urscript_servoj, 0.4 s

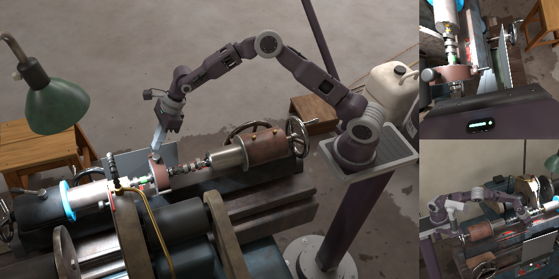R joints 49 59 40 75 -28 35 -13, 640 -263 932, 43 10 -90, 4 -99 -10, 0. Camera 754 558 1928, -22 -61 -77, -94 33 0
servoj([0.8623, 1.0348, 0.7068, 1.3112, -0.4823, 0.6175, -0.2185])
rq_move(255)

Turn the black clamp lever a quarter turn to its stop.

servoj([0.8479, 1.0664, 0.7195, 1.2337, -0.4907, 0.6618, -0.2298])
